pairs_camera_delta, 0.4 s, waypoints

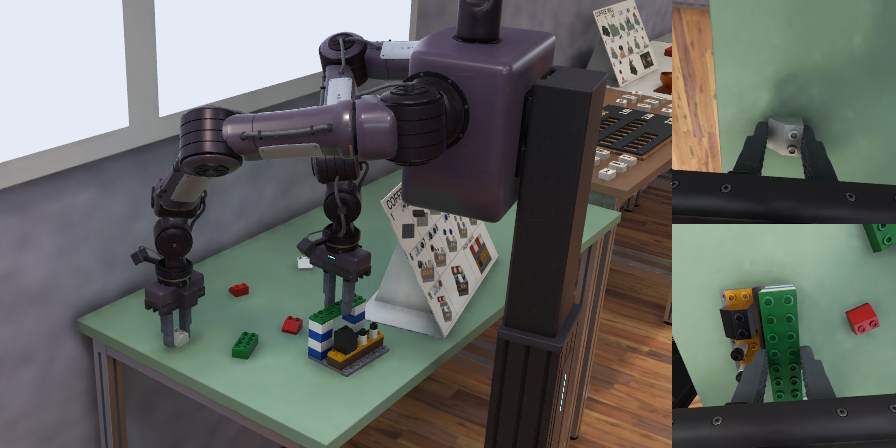R 4 151 1710, -4 92 40, -76 -29 59, 31. L -304 214 1740, -4 92 40, 61 -30 73, 31. Base. Camera 917, 4 -92 -40

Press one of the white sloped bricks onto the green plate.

R: position x=+0 y=+0 z=+0 rotation rx=+0.0 ry=+0.0 rz=-0.1 grip=+10 | L: position x=+0 y=+0 z=+0 rotation rx=+0.0 ry=+0.0 rz=-0.1 grip=-31 | base forward=+0 left=+0 turn_left=+0.0
